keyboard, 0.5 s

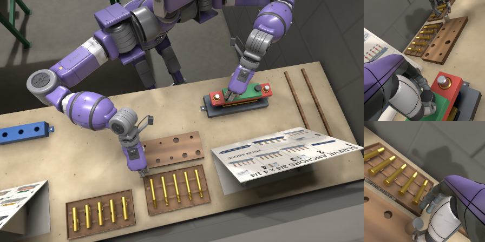R -113 839 108, 0 100 0, 24 0 -97, 41, tips 15 19 124, 24 75 125, 6 75 125, -10 40 66. L 226 784 377, 0 100 0, 39 0 92, 18, tips 20 -29 124, 23 -65 125, 6 -61 125, -10 -43 56. Base. Camera 920, 4 95 31, 100 -4 0

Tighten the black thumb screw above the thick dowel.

L> d1 e3 x15 thumb -3 1 0
